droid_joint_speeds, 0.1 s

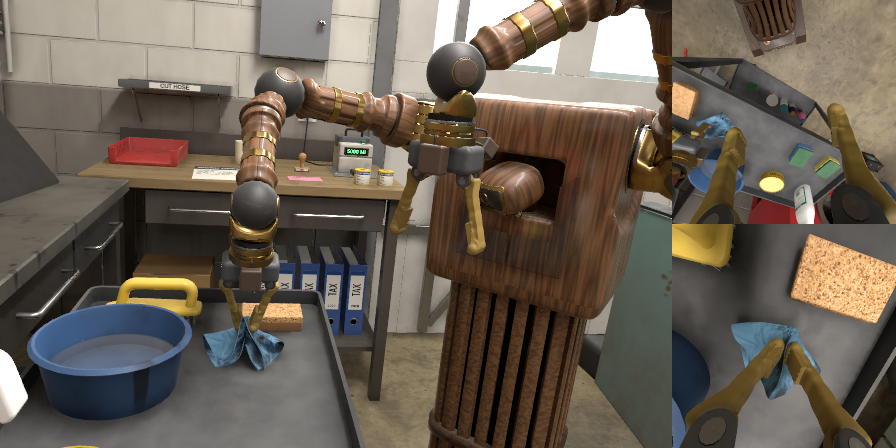R joints 107 37 46 89 -77 -66 -3, 493 -291 873, -9 -13 -99, -73 69 -2, 3. L joints 146 -8 37 92 -18 -57 46, 430 -6 1079, 0 0 -100, 0 100 0, 100. Torso joints 415. Camera 1073 293 1265, -78 -57 -25, -60 80 8

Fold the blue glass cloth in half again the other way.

[0.06, -0.28, -0.08, -0.25, 0.09, -0.35, 0.01, 0.94, 0.01, 0.01, 0.00, 0.02, 0.00, 0.01, 0.00, 0.00, 0.000]
